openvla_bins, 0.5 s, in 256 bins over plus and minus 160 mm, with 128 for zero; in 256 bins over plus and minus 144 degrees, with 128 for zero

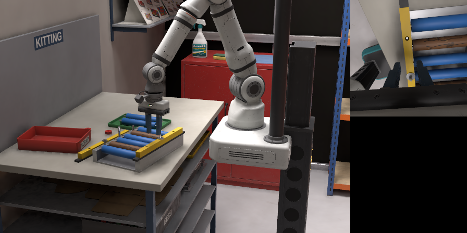R -81 54 1980, -1 96 29, -87 -16 47, 32. Base. Camera 780, 0 -95 -30

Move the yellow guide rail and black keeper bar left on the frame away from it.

128 158 139 128 128 128 73 128 128 128
